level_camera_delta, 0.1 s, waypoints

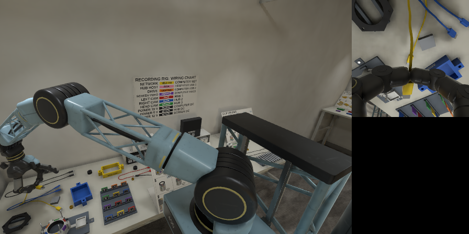R -664 672 635, 14 99 5, 9 -7 99, 0, tips 0 -12 158, 30 105 172, 0 8 161, -30 104 172. Base. Camera 1636, 2 39 92, 100 -5 0

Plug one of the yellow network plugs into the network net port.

R482446513498500500500t500503499i500502499m500494497r500501499 B500500500
